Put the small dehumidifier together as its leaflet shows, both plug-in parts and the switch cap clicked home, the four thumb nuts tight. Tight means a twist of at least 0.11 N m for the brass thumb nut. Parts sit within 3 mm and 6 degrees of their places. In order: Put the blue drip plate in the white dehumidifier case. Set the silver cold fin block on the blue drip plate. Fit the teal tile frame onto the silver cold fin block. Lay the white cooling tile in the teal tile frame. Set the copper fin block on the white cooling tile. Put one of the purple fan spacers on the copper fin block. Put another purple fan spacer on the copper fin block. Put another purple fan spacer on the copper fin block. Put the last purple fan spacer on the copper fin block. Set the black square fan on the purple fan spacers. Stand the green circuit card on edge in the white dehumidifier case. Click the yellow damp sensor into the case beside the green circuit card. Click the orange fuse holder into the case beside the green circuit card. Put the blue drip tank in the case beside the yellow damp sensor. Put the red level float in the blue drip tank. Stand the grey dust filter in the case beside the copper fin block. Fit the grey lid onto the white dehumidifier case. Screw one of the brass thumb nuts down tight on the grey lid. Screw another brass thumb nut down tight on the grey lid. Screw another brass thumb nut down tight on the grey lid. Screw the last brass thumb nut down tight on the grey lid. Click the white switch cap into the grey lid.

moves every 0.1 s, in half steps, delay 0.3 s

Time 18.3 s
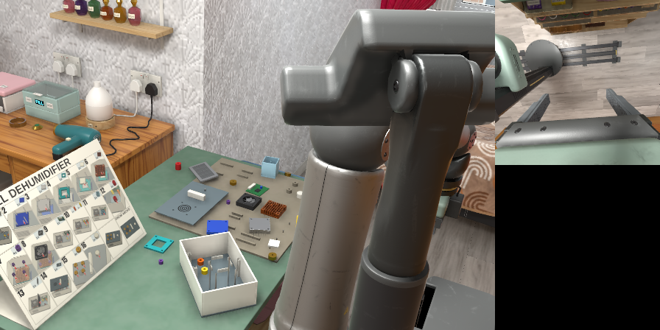C528 R587652456501600501546499589110e533565390

hold
B500496500
B500486500
B500473500
B500460500
B500450500
B501443500
B501440499
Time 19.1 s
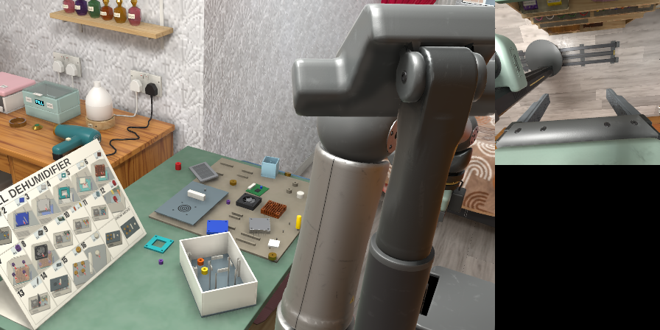C528 R590652463501600501546498589110e535565395

B500440499
B500443500
B500450500
B500459500
B500471500
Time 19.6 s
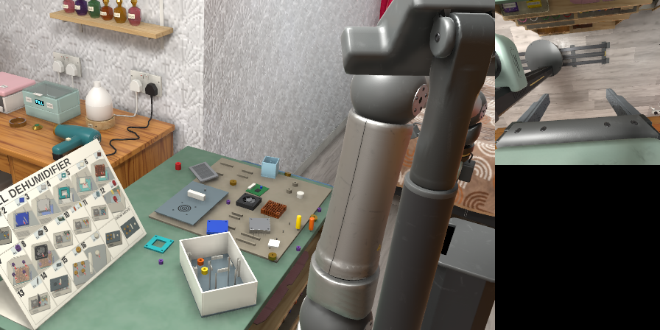C528 R605652492501600501546499589110e549565423

B500484500
hold
hold
hold
hold
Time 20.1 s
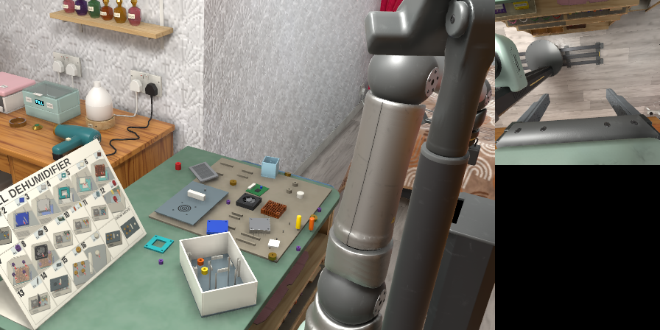C528 R613652508501600501546499589110e559565441

hold
R483488507500498500500
R463480519500494500500
R437492531500492500500
R417510540500492500466
R409522543500490500500
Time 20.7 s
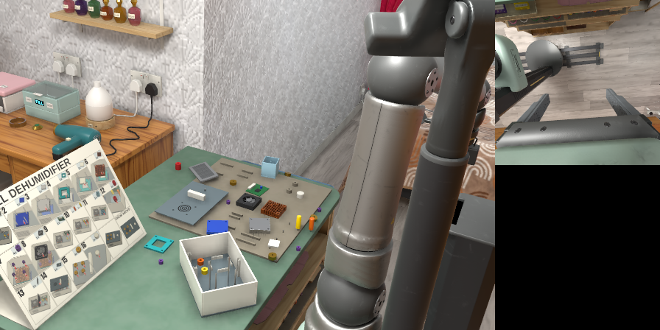C528 R611651508501600501545499589110e558565441

R411530543500490500500
R413534543500490500500
R413532543500490500500
R411530543500490502500
R408532545502490502500
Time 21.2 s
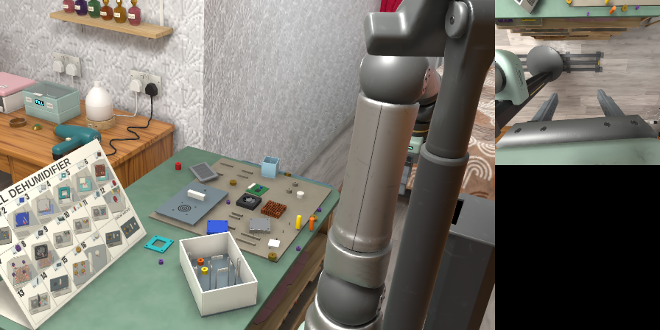C528 R590654518501600501538499593076e555565441

R406530545502490500500
R406530545500490500500
R408530545500490502500
R410532545502490502500
R411534543502490500500e498516556
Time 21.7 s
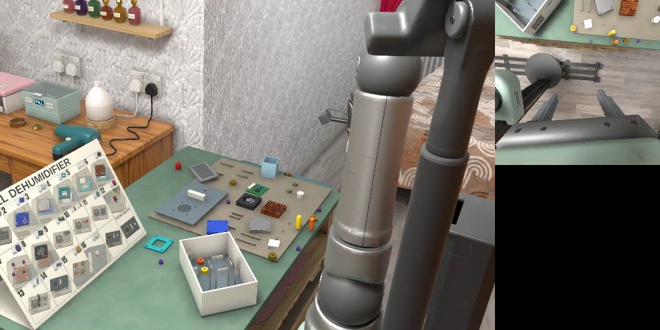C528 R564663531501600501529498596076e555566450

R411536543500488500500
R413536541500490500500
R411534541502490500500
R413532543502490502500
R415532544500490502500
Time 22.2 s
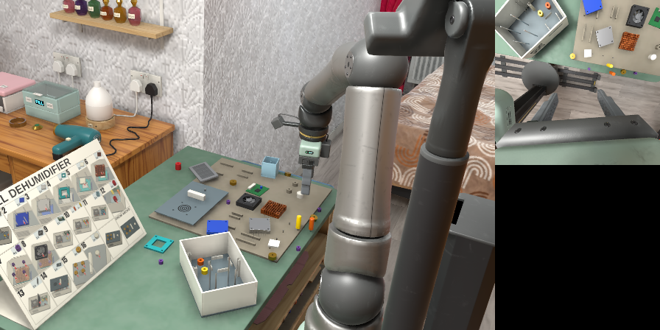C528 R540672544501600501519499598076e554570466

R412530545500490500500
R410530545502490500500
R411532543502490500500
R413532539500490500500
R415534538500490500500
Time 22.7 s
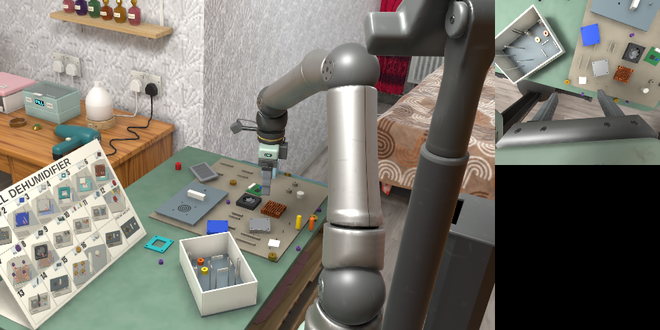C528 R515681556500600501509499600076e547579484

R422536535502492500500
R442534526502494502500
R465526517502494502500
R484516510
R495510503
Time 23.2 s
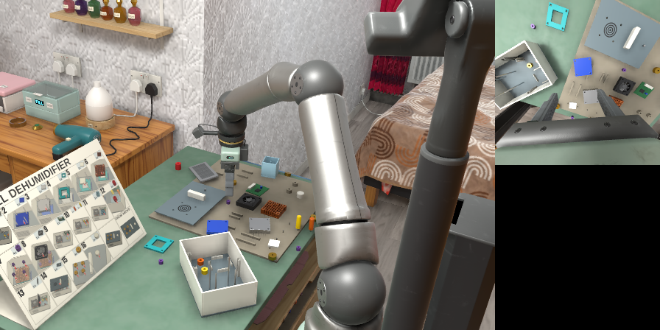C528 R491690567500600501500499600076e534592498

R500504500500500500500
hold
R500500500
hold
hold
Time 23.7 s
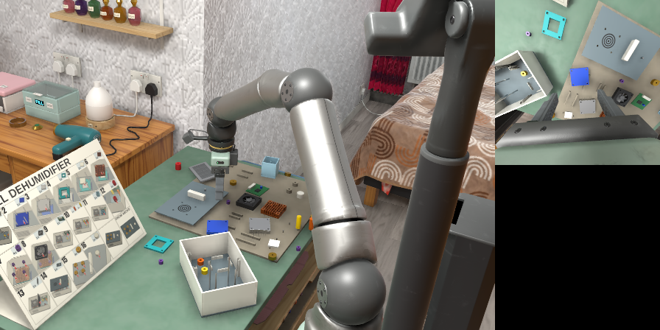C528 R486695570500600502497498600076e532597502

R500524502
R499548506
R499566508e494534525
R497570506500500498500e494536527
R497558504e493530521
R497538504e492520513
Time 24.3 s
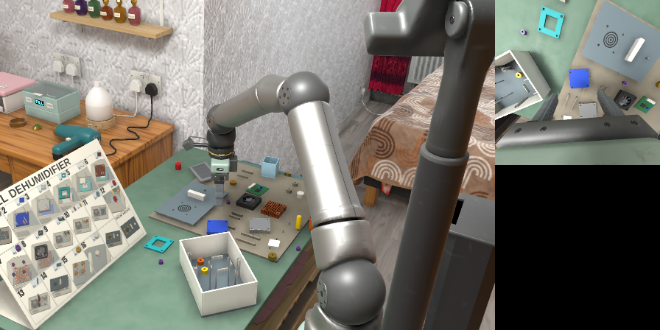C528 R486702571500600501497499600076e531599504

R499522504
R498512502
hold
R500502500
hold
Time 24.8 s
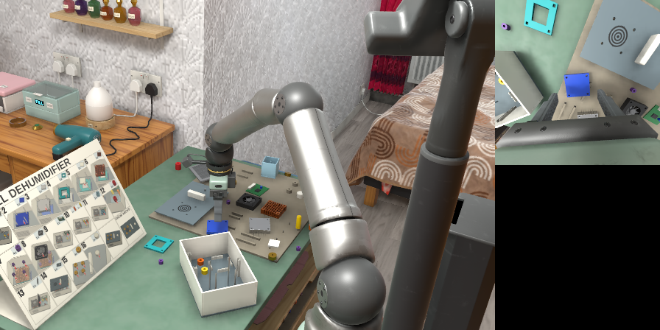C528 R486714572501600501497499600076e529606509

hold
hold
R498518500
R498536500
R498544500500500502500
R500538502
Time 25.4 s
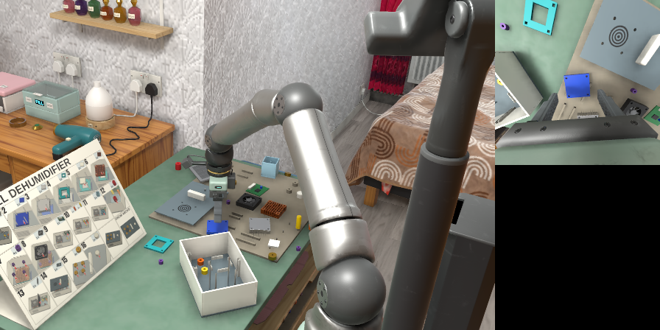C528 R486714572501600501497499600076e529607509

R500530502
R500520500
R502512500
R502508500
hold
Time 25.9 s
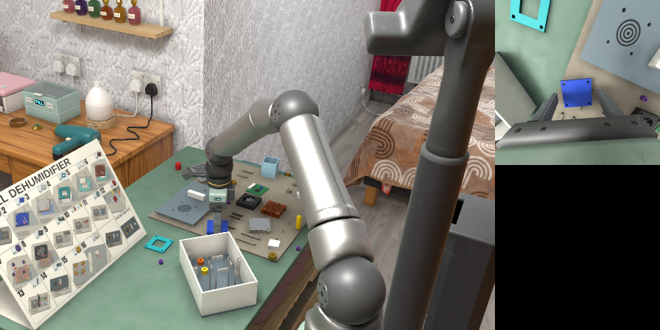C528 R485724572500600501497499600076e528612512

R500502500
R500500500500500500474
hold
hold
hold
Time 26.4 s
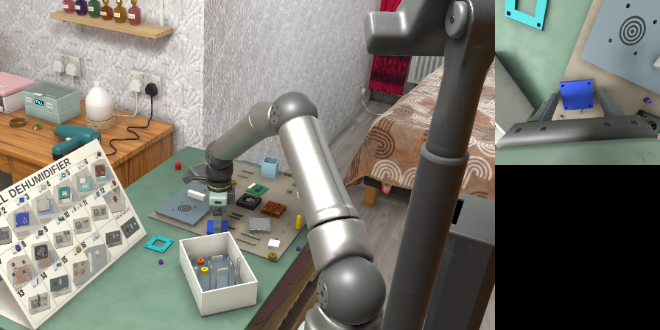C528 R486726572500600501497499600076e527613513

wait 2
R500482500
R500464500
R501446492500496500500
R503436482500494500500
R505440466500492500500
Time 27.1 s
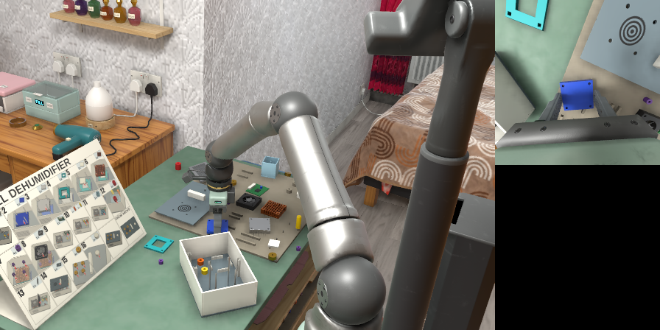C528 R486725572500600501497499600059e528612512

R507456455500492500500
R504474458498494500500
R503486470498496500500
R500494484
hold
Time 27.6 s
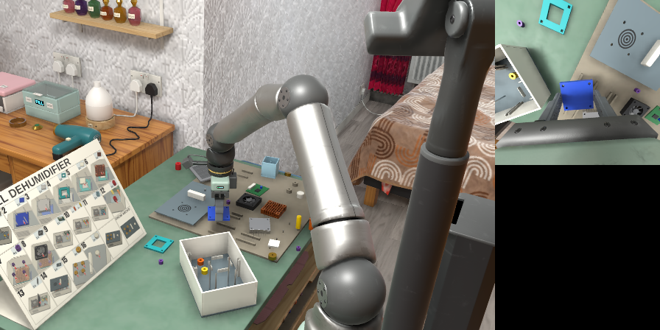C528 R487710565499600502492498600059e531600505

hold
hold
R504494476500496500500
R508490449500492500500
R512486423500490500500
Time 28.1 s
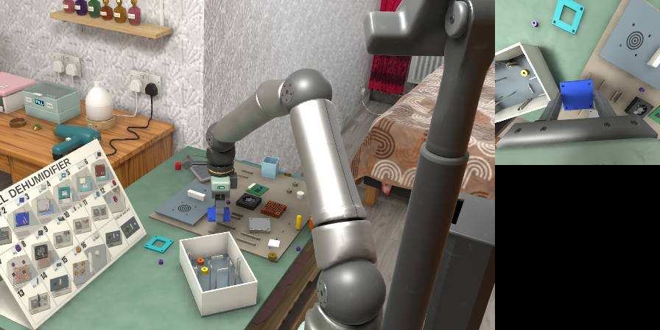C528 R487708561499600501490499599059e532597502

R514488405500488500500
R513488399500488500500
R512488397498486500500
R511490399498486500500
R513492401500488500500
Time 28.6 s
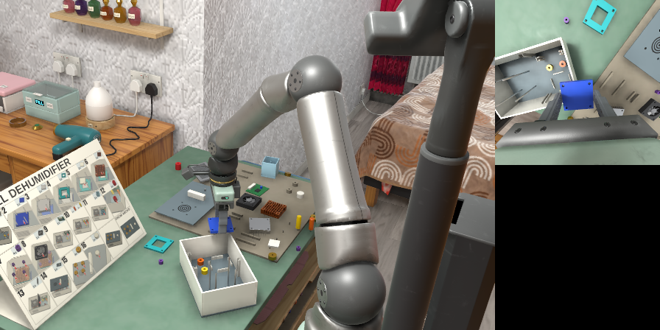C528 R489705542499600502481498598059e534588493

R510494404500488500500
R511496411498488498500
R508502430498490498500
R505506456498494500500
R501508478
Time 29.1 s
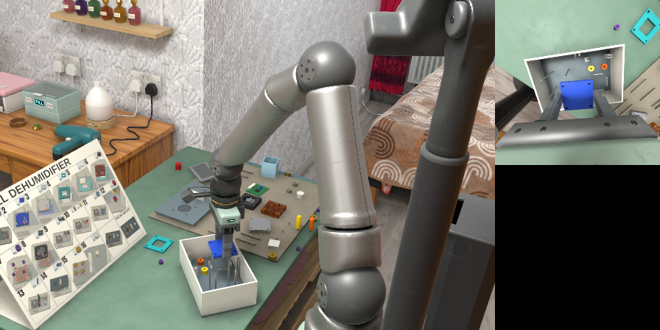C528 R492703514499600502469498595059e536576477

R501508490500498500500
hold
hold
hold
hold
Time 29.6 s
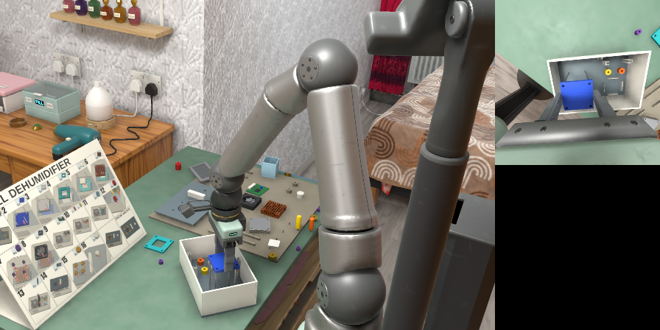C528 R493705505499600501465499594059e536574472

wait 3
R496504499
R494510501
R496512501
R498514500
R498526500
R498540500
